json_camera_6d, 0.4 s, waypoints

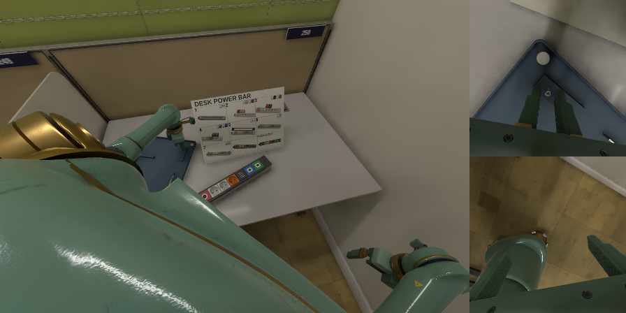R 436 361 507, 0 57 82, 80 50 -35, 110. L -265 -52 806, 0 57 82, 34 77 -53, 21. Base. Head 37 56. Camera 1424, 0 -56 -83
{"right": {"position": [0.436, 0.361, 0.507], "rotation": [0.605, -0.657, 0.450, 0.796, 0.497, -0.345], "gripper": 0.110}, "left": {"position": [-0.265, -0.052, 0.806], "rotation": [0.939, -0.281, 0.200, 0.344, 0.772, -0.534], "gripper": 0.021}, "base": [0.000, 0.000, 0.000], "head": [0.650, 0.970]}

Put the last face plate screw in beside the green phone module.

{"right": {"position": [0.436, 0.361, 0.507], "rotation": [0.605, -0.657, 0.450, 0.796, 0.497, -0.345], "gripper": 0.110}, "left": {"position": [-0.264, -0.047, 0.813], "rotation": [0.939, -0.280, 0.199, 0.344, 0.774, -0.532], "gripper": 0.021}, "base": [0.000, 0.000, 0.000], "head": [0.650, 0.970]}
